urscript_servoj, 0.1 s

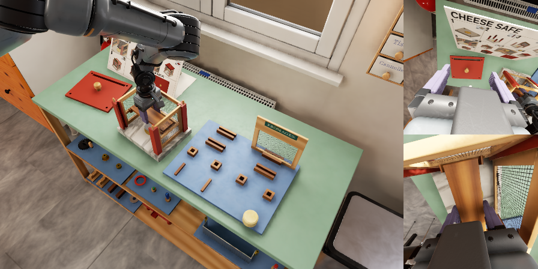R joints 55 20 -112 76 -49 -23 60, 367 -115 107, 0 0 -100, 99 -12 0, 55. L joints 30 -2 11 74 -29 -106 19, 587 259 339, 0 0 -100, 0 -100 0, 94. Torso joints 784. Base. Camera -177 -714 978, 52 34 -79, 55 -84 0
servoj([0.9672, 0.3444, -1.9584, 1.3224, -0.8484, -0.4036, 1.0539]) # right
rq_move(106) # right
servoj([0.5286, -0.0402, 0.1893, 1.2959, -0.4996, -1.8433, 0.3396]) # left
rq_move(0) # left
set_torso([0.784])
set_base([0.000, 0.000, 0.0000])

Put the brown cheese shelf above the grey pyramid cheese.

servoj([0.9667, 0.3459, -1.9587, 1.3232, -0.8447, -0.4037, 1.0522]) # right
rq_move(70) # right
set_base([0.000, 0.000, 0.0001])
